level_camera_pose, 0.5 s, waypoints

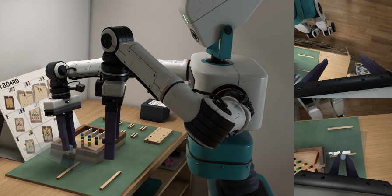R -224 630 1565, 20 97 -14, -58 0 -81, 21. L -57 444 1134, 0 100 0, -2 0 -100, 128. Base. Camera 733, 2 27 96, 100 -7 0
R444657641520597486442500419021 L486611533500600500498500400128 B500500500

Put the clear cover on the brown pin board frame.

R453657669509597476406500465000 L486611534500600500498500400128
